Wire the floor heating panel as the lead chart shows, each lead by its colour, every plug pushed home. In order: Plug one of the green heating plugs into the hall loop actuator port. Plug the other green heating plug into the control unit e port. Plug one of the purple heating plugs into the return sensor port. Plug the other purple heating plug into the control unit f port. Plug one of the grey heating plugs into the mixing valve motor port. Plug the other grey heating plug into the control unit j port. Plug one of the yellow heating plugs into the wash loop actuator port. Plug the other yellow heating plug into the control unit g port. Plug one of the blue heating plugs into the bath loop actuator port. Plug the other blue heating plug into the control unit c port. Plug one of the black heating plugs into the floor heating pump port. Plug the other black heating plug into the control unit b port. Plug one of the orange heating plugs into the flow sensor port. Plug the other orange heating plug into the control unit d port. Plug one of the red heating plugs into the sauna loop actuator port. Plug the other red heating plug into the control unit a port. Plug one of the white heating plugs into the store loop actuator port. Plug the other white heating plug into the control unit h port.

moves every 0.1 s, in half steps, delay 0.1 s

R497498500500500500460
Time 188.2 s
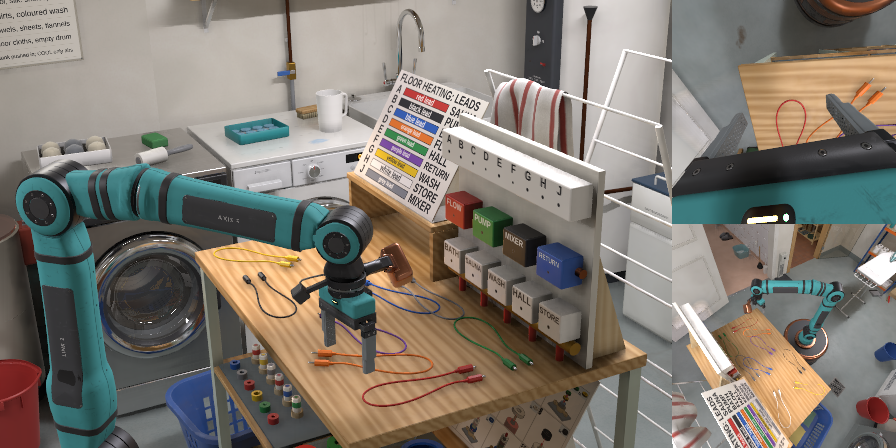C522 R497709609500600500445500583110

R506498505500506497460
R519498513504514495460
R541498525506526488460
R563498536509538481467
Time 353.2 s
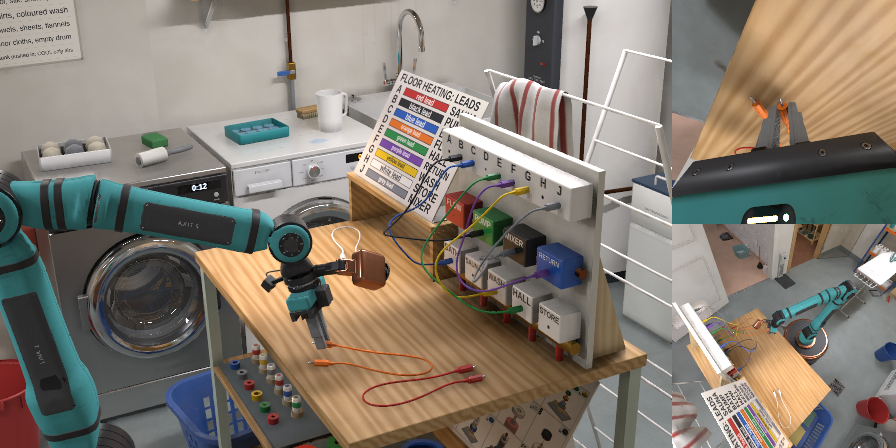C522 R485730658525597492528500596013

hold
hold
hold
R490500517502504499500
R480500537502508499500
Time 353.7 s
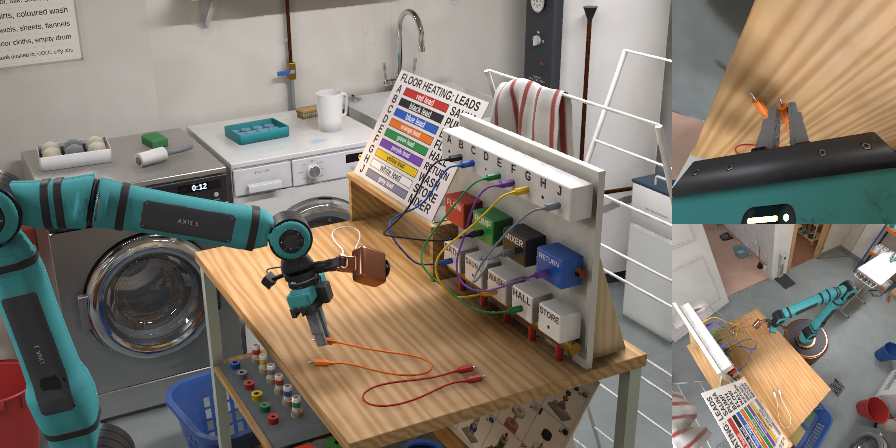C522 R485728658525597492528500596013

R466498569500514500500
R455496595500520500500
R447498611500524500500
R442498617502526499500
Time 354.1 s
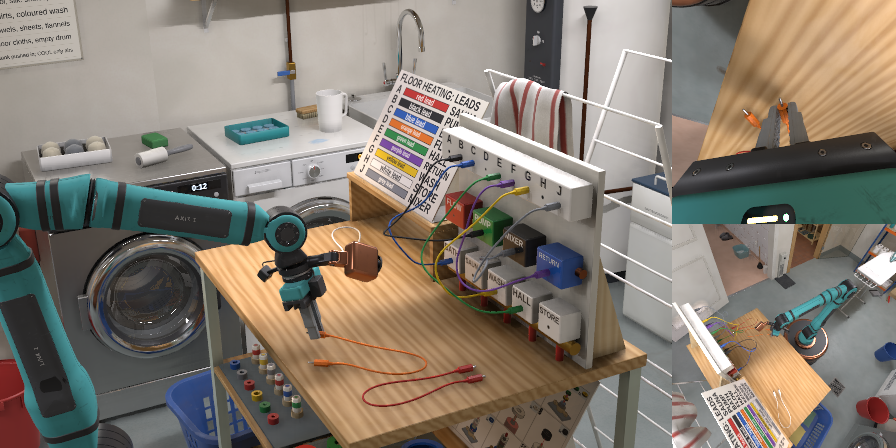C522 R481728668524597490535500594013

R439500624503528500500
R441502625501528502500
R443512619501526502500
R450522604501522502500
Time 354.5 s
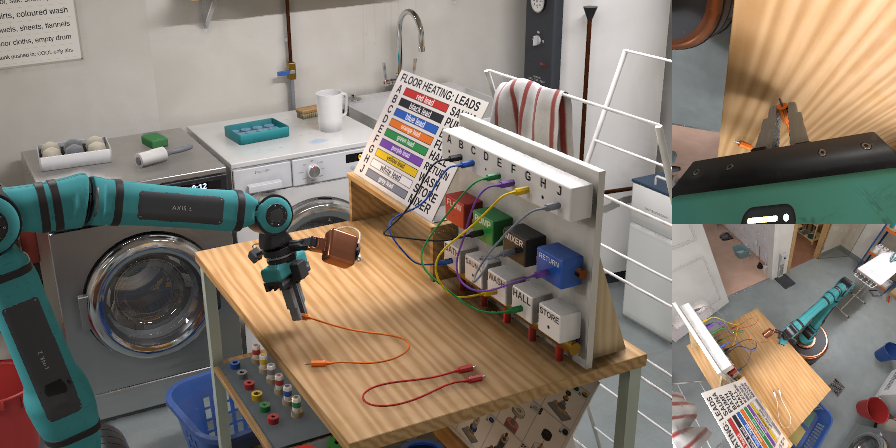C522 R471728689523596487550500587013

R462532573501514502500
R478536541501508502500
R490528517
R496514505503502500527
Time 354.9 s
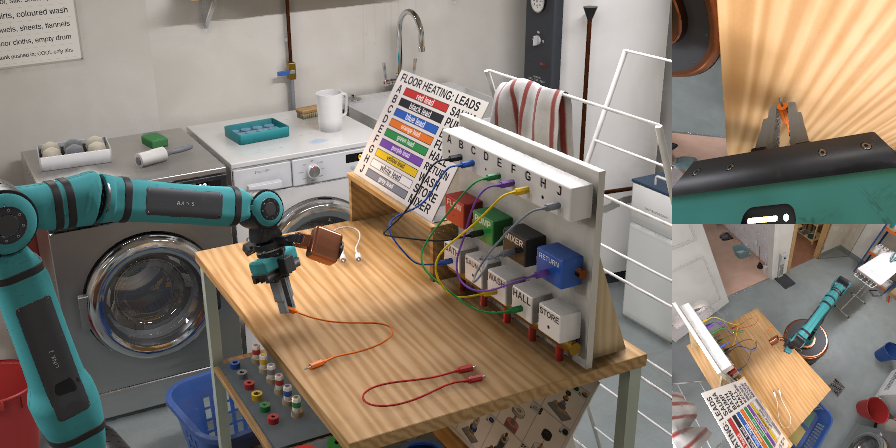C522 R464733704521596484559500581013

hold
hold
R499498498500500500500
R499494498
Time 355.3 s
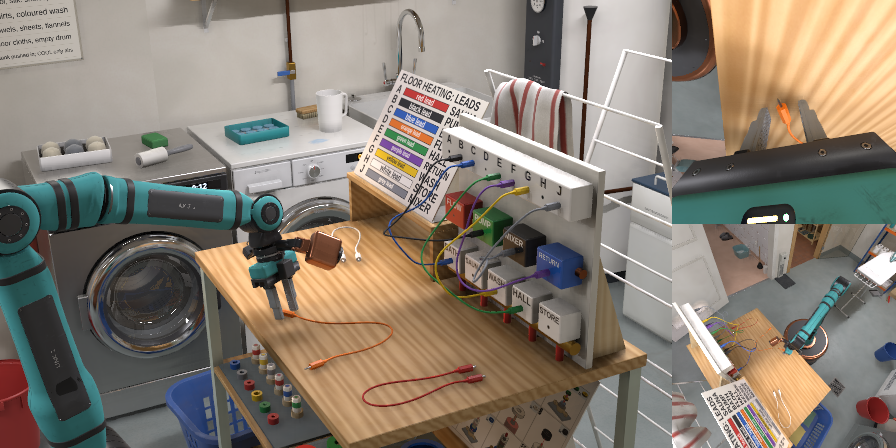C522 R464735704521597485559500581040

R500478497
R503460498500498500500
R503450498499484498500
R503452500498466497500
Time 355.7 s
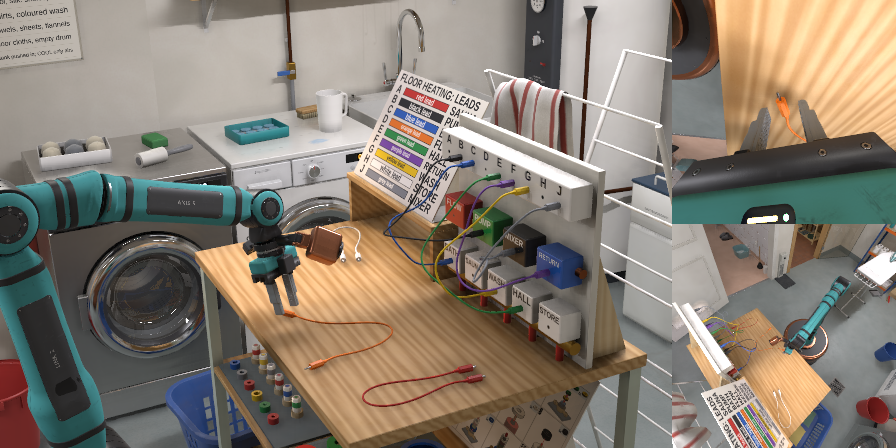C522 R464731704521597485559500581040

R504466502498446494500
R505480504497432492500
R502492503499424491500
R502494503499420491500
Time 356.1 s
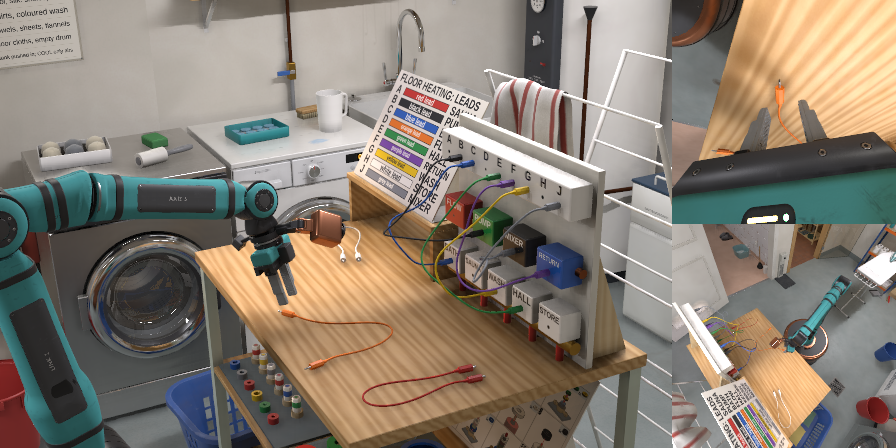C522 R465726705528596491530500596040

R500496503500420490500
R501494502502420489500
R501494502503422490500
R501494502503422490500
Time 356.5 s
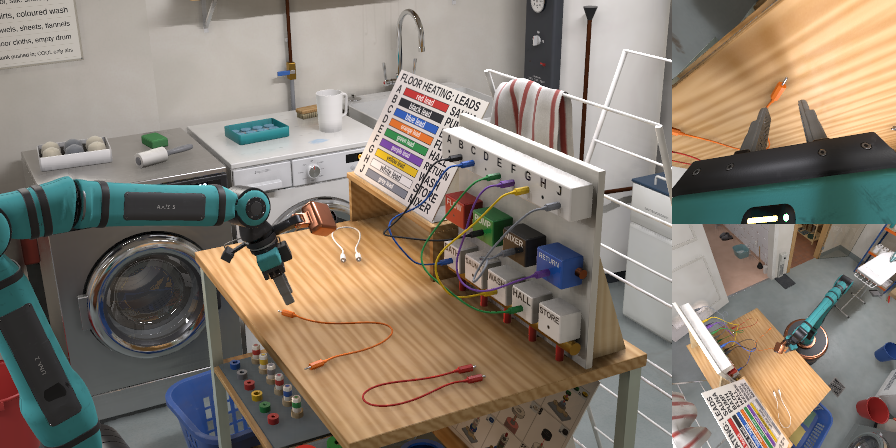C522 R466725705534594506482500598040

R501496502506422491500
R500496503507420492500
R500496503507420492500
R498494501507420492500
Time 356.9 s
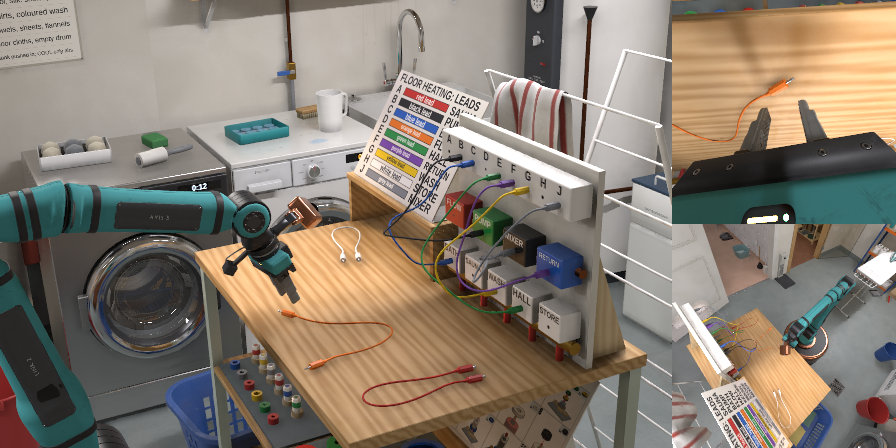C522 R466725706531592524439500579040

R497496500508422494500
R497494500509422496500
R497496500509420496500
R496496498509420499500
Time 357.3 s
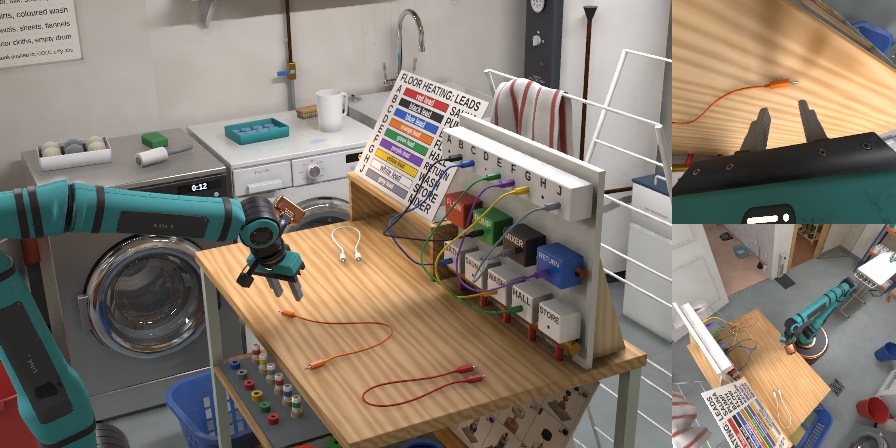C522 R466724706519589540409500542040

R496496498509420499500
R495496496508420501500
R495496496508420501500
R495496496510420503500
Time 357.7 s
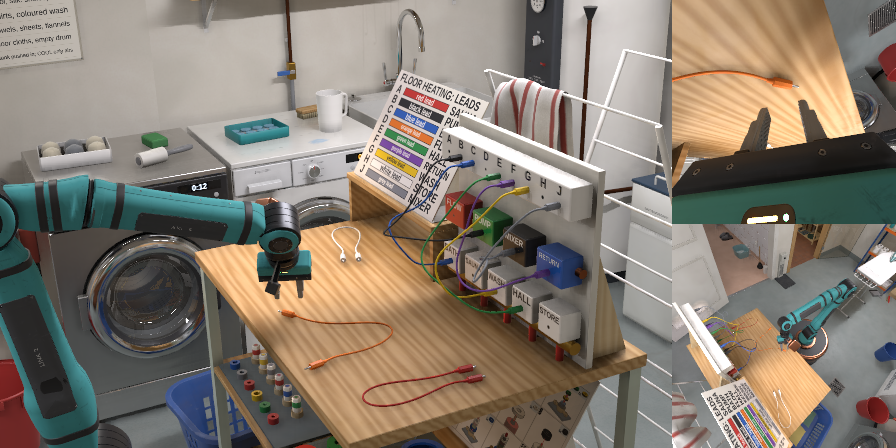C522 R466724706498587549400501495040

R495496494508420504500
R495496494506420505500
R497496492505424506500
R497498492505430506500
